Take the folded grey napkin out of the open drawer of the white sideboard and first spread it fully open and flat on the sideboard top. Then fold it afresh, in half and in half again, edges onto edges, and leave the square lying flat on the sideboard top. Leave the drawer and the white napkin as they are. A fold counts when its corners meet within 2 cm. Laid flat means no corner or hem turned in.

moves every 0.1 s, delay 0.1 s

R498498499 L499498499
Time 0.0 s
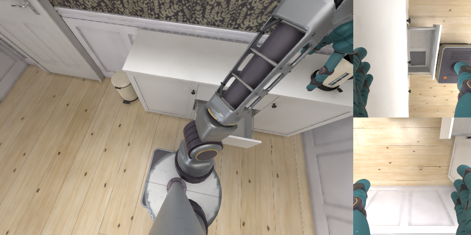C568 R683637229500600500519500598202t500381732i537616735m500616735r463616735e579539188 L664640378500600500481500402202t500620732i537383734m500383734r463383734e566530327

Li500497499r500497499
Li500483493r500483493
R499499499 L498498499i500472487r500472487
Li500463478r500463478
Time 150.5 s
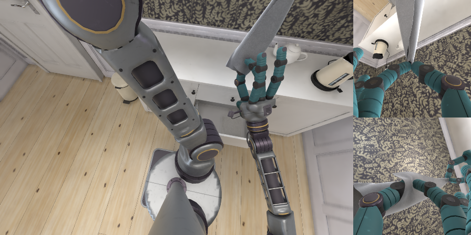C568 R570612353472447580518415450000t500487733i537624732m500513735r463624732e610687177 L582536382537586534432500574000t500513732i537376732m500486736r463376732e472526306

hold
hold
hold
hold
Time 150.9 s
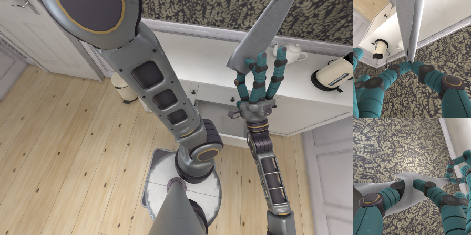C568 R570612353472447580518415450000t500487733i537624732m500513735r463624732e610687177 L582536382537586534432500574000t500513732i537376732m500486736r463376732e472526306

hold
hold
hold
hold
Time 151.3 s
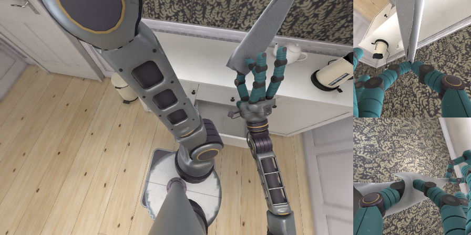C568 R570612353472447580518415450000t500487733i537624732m500513735r463624732e610687177 L582536382537586534432500574000t500513732i537376732m500486736r463376732e472526306

hold
hold
hold
hold
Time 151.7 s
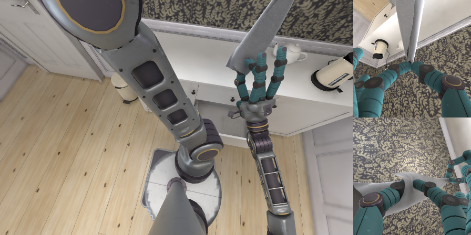C568 R570612353472447580518415450000t500487733i537624732m500513735r463624732e610687177 L582536382537586534432500574000t500513732i537376732m500486736r463376732e472526306

hold
hold
hold
hold
hold
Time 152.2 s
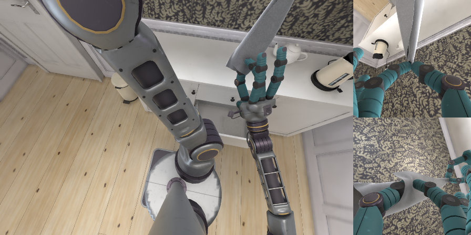C568 R570612353472447580518415450000t500487733i537624732m500513735r463624732e610687177 L582536382537586534432500574000t500513732i537376732m500486736r463376732e472526306

hold
hold
hold
hold
hold
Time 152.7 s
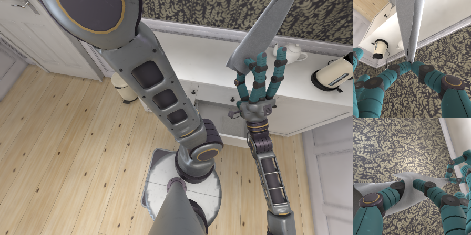C568 R570612353472447580518415450000t500487733i537624732m500513735r463624732e610687177 L582536382537586534432500574000t500513732i537376732m500486736r463376732e472526306

hold
hold
hold
hold
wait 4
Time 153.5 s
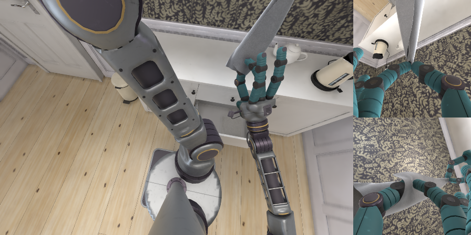C568 R570612353472447580518415450000t500487733i537624732m500513735r463624732e610687177 L582536382537586534432500574000t500513732i537376732m500486736r463376732e472526306

hold
hold
hold
hold
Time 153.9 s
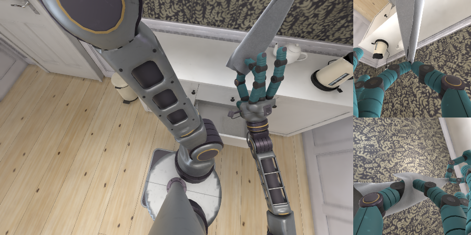C568 R570612353472447580518415450000t500487733i537624732m500513735r463624732e610687177 L582536382537586534432500574000t500513732i537376732m500486736r463376732e472526306

hold
hold
hold
hold
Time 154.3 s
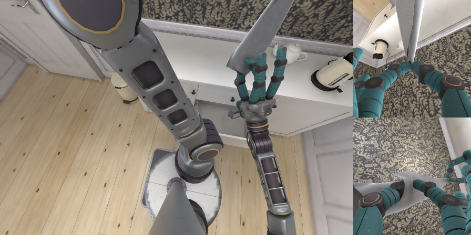C568 R570612353472447580518415450000t500487733i537624732m500513735r463624732e610687177 L582536382537586534432500574000t500513732i537376732m500486736r463376732e472526306

hold
hold
hold
hold
hold
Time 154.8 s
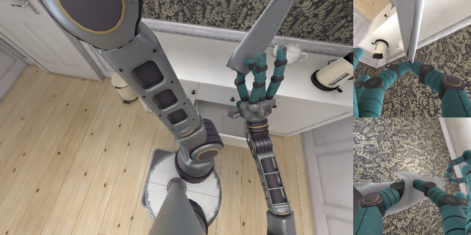C568 R570612353472447580518415450000t500487733i537624732m500513735r463624732e610687177 L582536382537586534432500574000t500513732i537376732m500486736r463376732e472526306

hold
hold
hold
hold
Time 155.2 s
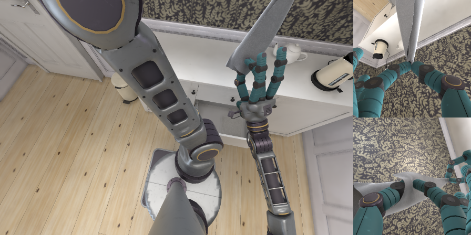C568 R570612353472447580518415450000t500487733i537624732m500513735r463624732e610687177 L582536382537586534432500574000t500513732i537376732m500486736r463376732e472526306

hold
hold
hold
hold
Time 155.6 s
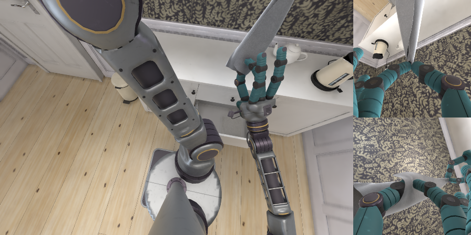C568 R570612353472447580518415450000t500487733i537624732m500513735r463624732e610687177 L582536382537586534432500574000t500513732i537376732m500486736r463376732e472526306

hold
hold
hold
hold
hold
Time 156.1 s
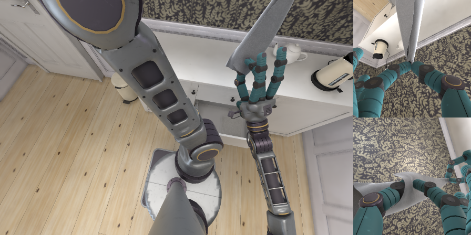C568 R570612353472447580518415450000t500487733i537624732m500513735r463624732e610687177 L582536382537586534432500574000t500513732i537376732m500486736r463376732e472526306

hold
hold
hold
hold
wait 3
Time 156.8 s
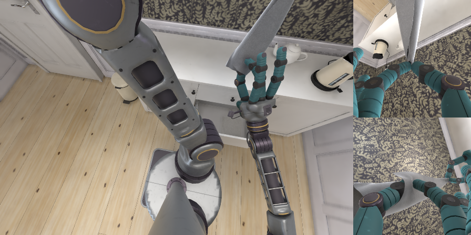C568 R570612353472447580518415450000t500487733i537624732m500513735r463624732e610687177 L582536382537586534432500574000t500513732i537376732m500486736r463376732e472526306

hold
hold
hold
hold
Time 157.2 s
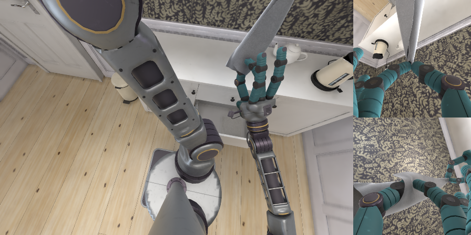C568 R570612353472447580518415450000t500487733i537624732m500513735r463624732e610687177 L582536382537586534432500574000t500513732i537376732m500486736r463376732e472526306

hold
hold
hold
hold
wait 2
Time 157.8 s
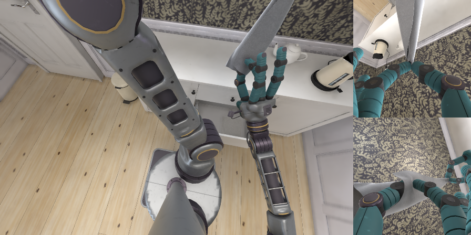C568 R570612353472447580518415450000t500487733i537624732m500513735r463624732e610687177 L582536382537586534432500574000t500513732i537376732m500486736r463376732e472526306

hold
hold
hold
hold
hold
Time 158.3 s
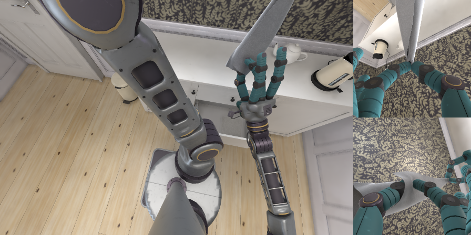C568 R570612353472447580518415450000t500487733i537624732m500513735r463624732e610687177 L582536382537586534432500574000t500513732i537376732m500486736r463376732e472526306

hold
hold
hold
hold
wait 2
